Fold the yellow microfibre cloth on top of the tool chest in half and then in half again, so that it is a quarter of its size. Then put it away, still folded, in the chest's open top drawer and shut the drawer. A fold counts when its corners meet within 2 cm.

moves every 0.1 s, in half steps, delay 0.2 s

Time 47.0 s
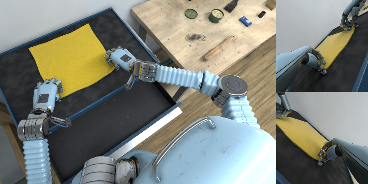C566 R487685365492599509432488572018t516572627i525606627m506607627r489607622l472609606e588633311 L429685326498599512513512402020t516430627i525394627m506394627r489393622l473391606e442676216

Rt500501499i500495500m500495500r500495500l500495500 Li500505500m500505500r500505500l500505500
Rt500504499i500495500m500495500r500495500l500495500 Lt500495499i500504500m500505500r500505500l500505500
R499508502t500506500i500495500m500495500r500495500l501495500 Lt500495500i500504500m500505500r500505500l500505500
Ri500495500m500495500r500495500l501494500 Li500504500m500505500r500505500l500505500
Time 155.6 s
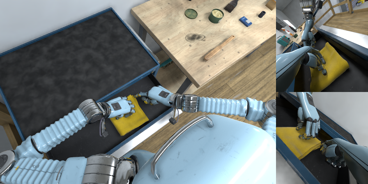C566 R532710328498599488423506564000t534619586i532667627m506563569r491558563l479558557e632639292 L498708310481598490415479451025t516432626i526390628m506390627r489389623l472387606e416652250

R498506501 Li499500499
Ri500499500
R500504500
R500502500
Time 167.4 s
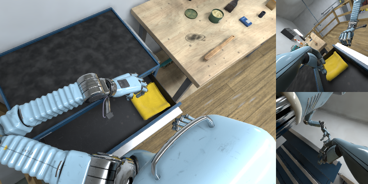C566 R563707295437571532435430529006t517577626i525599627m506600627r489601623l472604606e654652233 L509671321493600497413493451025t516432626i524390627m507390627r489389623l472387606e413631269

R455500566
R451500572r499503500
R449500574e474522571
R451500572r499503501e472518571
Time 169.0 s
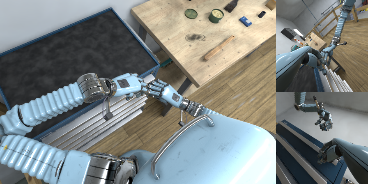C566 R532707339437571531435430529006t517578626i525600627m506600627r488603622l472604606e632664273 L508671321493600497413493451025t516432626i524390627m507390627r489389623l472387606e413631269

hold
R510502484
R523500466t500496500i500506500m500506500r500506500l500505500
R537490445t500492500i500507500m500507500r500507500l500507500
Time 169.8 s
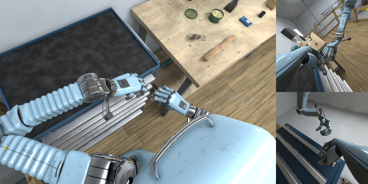C566 R540704327438572532435430529018t516572626i525606627m506607627r488608622l472610606e640662263 L509671321493600497413493451025t516432626i524390627m507390627r489389623l472387606e413631269

Rt500497500
hold
Rt501503498
hold
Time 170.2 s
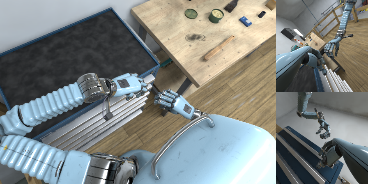C566 R543702323438572532435430529033t515563629i525612627m506612627r488613622l472616606e644659258 L509671321493600497413493451025t516432626i524390627m507390627r489389623l472387606e413631269

Rt500501499
hold
hold
hold
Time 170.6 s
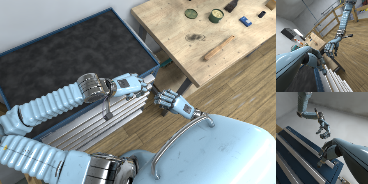C566 R543702323438571532435430529030t516566627i525612627m506612627r488613622l472616606e644659259 L509671321493600497413493451025t516432626i524390627m507390627r489389623l472387606e413631269

hold
hold
hold
hold
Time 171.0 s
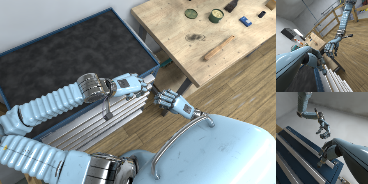C566 R543702323438571532435430529030t516566627i525612627m506612627r488613622l472616606e644659259 L508671321493600497413493451025t516432626i524390627m507390627r489389623l472387606e413631269

hold
hold
hold
hold
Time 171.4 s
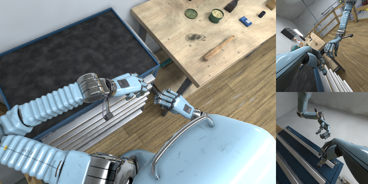C566 R543702323438571532435430529030t516566627i525612627m506612627r488613622l472616606e644659259 L508671321493600497413493451025t516432626i524390627m507390627r489389623l472387606e413631269

done
